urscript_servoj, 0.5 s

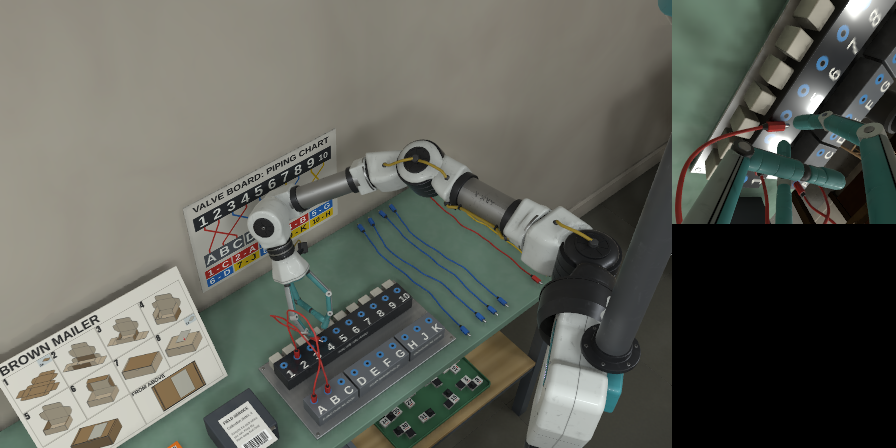R joints 90 32 -123 54 -48 85 40, 553 -189 83, -43 25 -87, -76 42 50, 47, tips 0 53 154, 16 9 199, -15 9 199. Torso joints 402. Base. Camera 153 752 1565, 23 -63 -74, -95 -32 -2
servoj([1.5723, 0.5590, -2.1501, 0.9347, -0.8390, 1.4822, 0.6983])
rq_move(187)
set_thumb([0.000, 0.053, 0.154])
set_index([0.016, 0.009, 0.199])
set_middle([-0.015, 0.009, 0.199])
set_torso([0.402])
set_base([0.000, 0.000, 0.0000])

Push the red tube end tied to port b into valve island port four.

servoj([1.5497, 0.5200, -2.1530, 0.8799, -0.8377, 1.4925, 0.6741])
rq_move(183)
set_index([0.017, 0.010, 0.200])
set_middle([-0.017, 0.010, 0.200])
